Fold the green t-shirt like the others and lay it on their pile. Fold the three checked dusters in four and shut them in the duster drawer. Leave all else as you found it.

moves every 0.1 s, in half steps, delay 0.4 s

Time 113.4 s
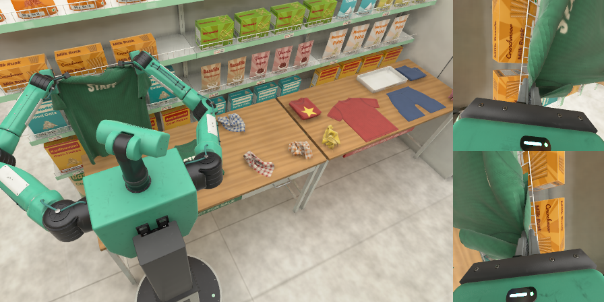C550 R381728588453555569472417548003e482736508 L296728547477555580519583448003e294717413

R491516524500502502500 L488514523504500497500
R493510518500502502500 L489508516
R496504511 L494506509
hold
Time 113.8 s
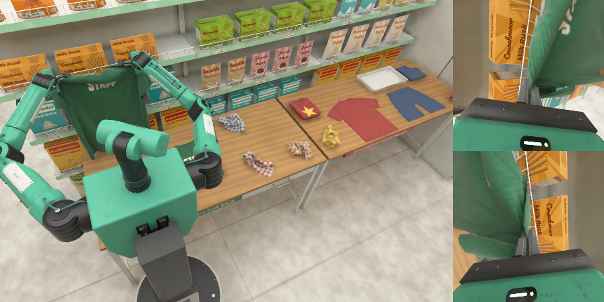C550 R377733596452554569475416548003e476735508 L292733556477554581522584450003e298719419

L502498498
hold
R504498497
hold
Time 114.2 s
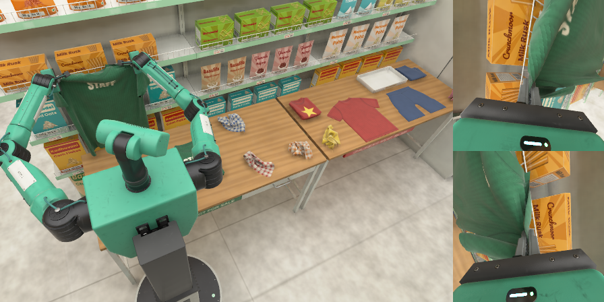C550 R375736601452554569477416549003e472735507 L289736560478554581523584451003e301721423

hold
R504498497 L504496497
R505498497
L505496495
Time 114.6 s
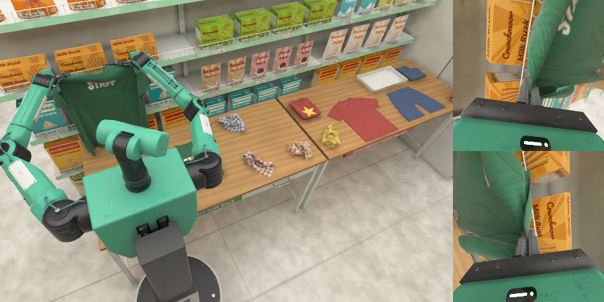C550 R375736601452553570477416548003e472735507 L289736561477554581523584451003e302721423

L505496495
hold
hold
hold
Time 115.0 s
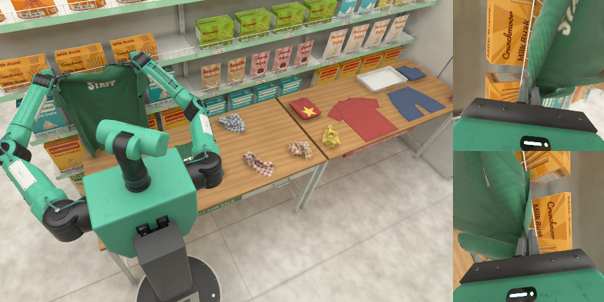C550 R376736602452553570477416548003e472735507 L289736561477554581523584451003e302721423

hold
R505504483 L509504482500498500500
R509514465 L515512464500498498500
R518526449498498500500 L524522446500500498500
